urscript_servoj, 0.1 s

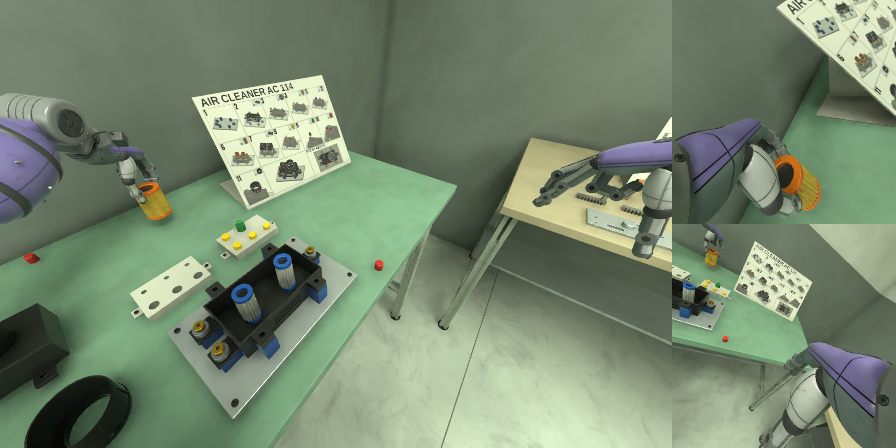R joints 109 91 -58 116 99 -72 1, 438 -349 1052, -1 0 -100, 90 43 -1, 96, tips 15 -12 123, 23 106 124, 6 106 125, -10 41 66. L joints 100 51 -49 59 57 -68 13, 671 455 951, 1 0 -100, -98 -22 -1, 48, tips 15 -11 124, 24 -74 125, 6 -75 125, -10 -40 61. Torso joints 379. Base. Head 0 41. Camera 186 0 1266, 75 0 -66, 0 -100 0
servoj([1.9029, 1.5916, -1.0193, 2.0318, 1.7271, -1.2485, 0.0206]) # right
rq_move(0) # right
set_thumb([0.015, -0.012, 0.123]) # right
set_index([0.023, 0.106, 0.124]) # right
set_middle([0.006, 0.106, 0.125]) # right
set_ring([-0.010, 0.041, 0.066]) # right
servoj([1.7452, 0.8882, -0.8493, 1.0278, 0.9944, -1.1840, 0.2330]) # left
rq_move(126) # left
set_thumb([0.015, -0.011, 0.124]) # left
set_index([0.024, -0.074, 0.125]) # left
set_middle([0.006, -0.075, 0.125]) # left
set_ring([-0.010, -0.040, 0.061]) # left
set_torso([0.379])
set_base([0.000, 0.000, 0.0000])
set_head([0.0016, 0.7197])

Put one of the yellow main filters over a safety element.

set_index([0.023, 0.106, 0.125]) # right
servoj([1.7364, 0.8977, -0.8506, 1.2278, 0.9524, -1.2895, 0.3987]) # left
rq_move(166) # left
set_thumb([0.016, -0.030, 0.122]) # left
set_index([0.023, -0.065, 0.123]) # left
set_middle([0.006, -0.065, 0.123]) # left
set_ring([-0.010, -0.041, 0.058]) # left
set_base([0.000, 0.000, 0.0001])
